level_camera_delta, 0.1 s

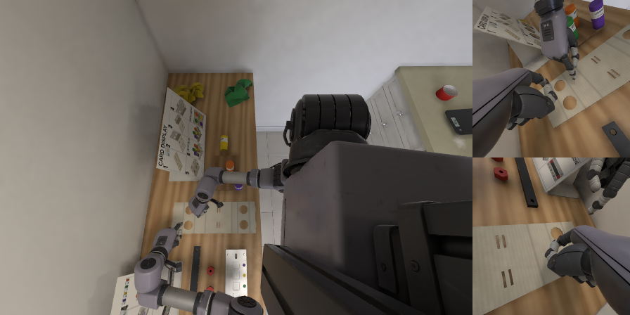R -154 920 70, 16 98 14, -72 21 -66, 0, tips 33 78 94, 26 106 124, 5 40 64, -11 38 59, -27 36 55. L -257 846 -73, 0 99 -14, 1 -14 -99, 0, tips 33 -78 95, 26 -110 121, 5 -40 64, -11 -38 59, -27 -36 55. Base. Camera 1854, 0 94 34, 100 0 0

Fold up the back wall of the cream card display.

R492536500500500501500t500500500i500504498m500499501r500500500l500500501 L492513501500500500500t501500500i500500500m500500500r500500500l500500500 B500500500
